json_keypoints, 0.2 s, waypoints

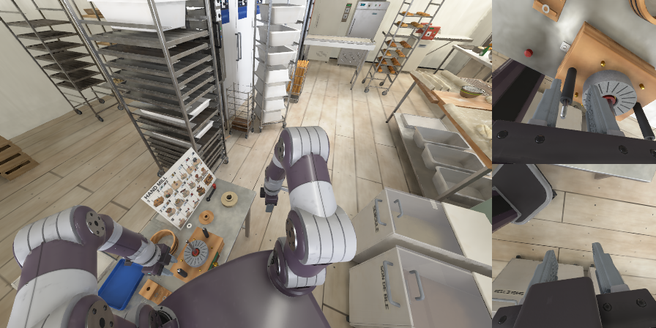R 332 -280 283, 0 1 -100, 90 -44 0, 50. L 272 193 198, -16 -19 -97, 89 -45 -6, 36. Base. Camera 14 -31 975, 63 -27 -73, -39 -92 0
{"right": {"points": [331.7, -280.5, 402.6, 300.5, -264.3, 282.6, 363.6, -295.3, 282.6]}, "left": {"points": [291.1, 215.2, 314.0, 296.7, 180.2, 196.0, 246.9, 205.3, 199.4]}, "base": [0.0, 0.0, 0.000]}

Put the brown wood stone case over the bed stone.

{"right": {"points": [332.0, -280.5, 403.3, 300.5, -264.3, 283.3, 363.7, -295.3, 283.2]}, "left": {"points": [317.6, 207.3, 300.7, 324.5, 196.8, 178.1, 272.0, 214.0, 186.4]}}
